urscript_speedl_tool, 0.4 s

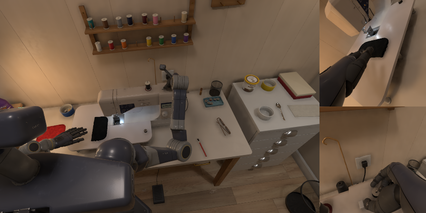R 16 694 738, -49 82 29, 52 1 85, 16, tips 14 26 124, 15 69 125, 6 44 74, -10 40 66, -21 39 59. L -526 906 477, 5 99 15, -61 15 -78, 29, tips 56 -104 74, 27 -144 97, 4 -153 101, -18 -145 98, -40 -123 85. Base. Camera 1749, -3 77 64, 100 4 0

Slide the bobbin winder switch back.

speedl(in_tool([-0.016, 0.012, -0.009, 0.01, 0.02, 0.01]), a=5) # right
rq_move(204) # right
set_thumb([0.000, 0.000, 0.000]) # right
set_index([0.000, 0.000, 0.000]) # right
set_middle([0.000, 0.000, 0.000]) # right
set_ring([0.000, 0.000, 0.000]) # right
set_little([0.000, 0.000, 0.000]) # right
speedl(in_tool([0.000, 0.000, 0.000, 0.00, 0.00, 0.00]), a=5) # left
rq_move(177) # left
set_thumb([0.000, 0.000, 0.000]) # left
set_index([0.000, 0.000, 0.000]) # left
set_middle([0.000, 0.000, 0.000]) # left
set_ring([0.000, 0.000, 0.000]) # left
set_little([0.000, 0.000, 0.000]) # left
set_base([0.000, 0.000, 0.000])
